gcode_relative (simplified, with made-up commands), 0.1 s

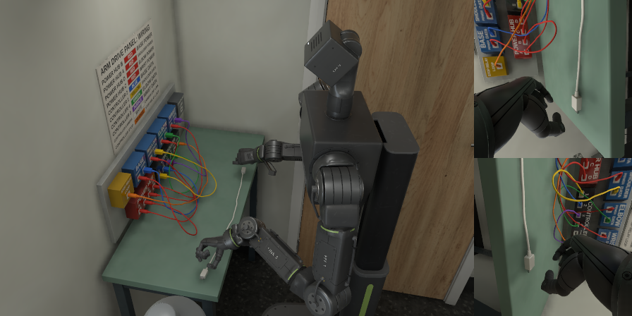R 303 -424 900, 13 -72 -68, 98 18 0, 12, tips 14 22 90, 15 57 92, 6 37 62, -8 33 55, -18 33 50. L 418 108 902, 46 57 -68, -78 63 0, 13, tips 14 -21 91, 14 -57 92, 5 -37 62, -8 -34 55, -18 -32 50. Base. Camera 282 982 1975, 3 -80 -60, -100 -3 0

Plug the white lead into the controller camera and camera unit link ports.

T1 G91 G1 X0.0 Y0.0 Z0.0 A0.0 B0.0 C0.0 S12.1
T2 G91 G1 X-0.1 Y0.0 Z-0.5 A0.0 B0.0 C0.2 S12.7
